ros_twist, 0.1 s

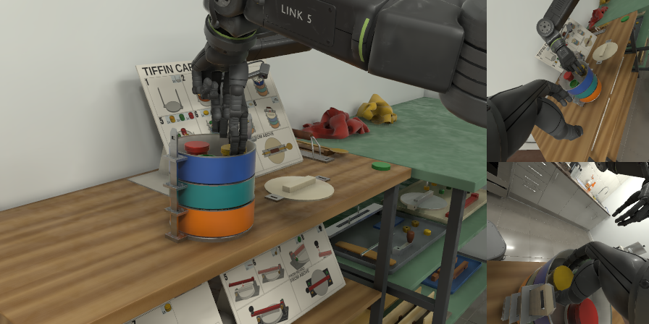R 566 17 149, 0 3 -100, -35 94 3, 44, tips 11 5 104, 18 61 106, 5 61 105, -9 36 47, -18 35 43. L 532 233 254, 0 0 -100, -48 88 0, 46, tips 13 -10 105, 20 -69 105, 6 -69 105, -8 -34 56, -18 -33 50. Base. Camera 366 941 414, 19 -94 -29, -98 -21 3

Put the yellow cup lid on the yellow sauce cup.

right_twist: {linear: {x: 0.000, y: 0.000, z: 0.000}, angular: {x: 0.00, y: 0.00, z: 0.00}}
right_gripper: {position: 0.055}
right_thumb: {thumb_x: 0.007, thumb_y: -0.024, thumb_z: 0.000}
right_index: {index_x: 0.008, index_y: 0.062, index_z: 0.000}
right_middle: {middle_x: 0.001, middle_y: 0.052, middle_z: 0.001}
right_ring: {ring_x: 0.003, ring_y: 0.001, ring_z: 0.030}
right_little: {little_x: -0.003, little_y: -0.005, little_z: 0.020}
left_twist: {linear: {x: 0.000, y: 0.000, z: 0.000}, angular: {x: 0.00, y: 0.00, z: 0.00}}
left_gripper: {position: 0.046}
left_thumb: {thumb_x: 0.000, thumb_y: 0.000, thumb_z: 0.000}
left_index: {index_x: 0.000, index_y: 0.000, index_z: 0.000}
left_middle: {middle_x: 0.000, middle_y: 0.000, middle_z: 0.000}
left_ring: {ring_x: 0.000, ring_y: 0.000, ring_z: 0.000}
left_little: {little_x: 0.000, little_y: 0.000, little_z: 0.000}
cmd_vel: {linear: {x: 0.000, y: 0.000}, angular: {z: 0.00}}
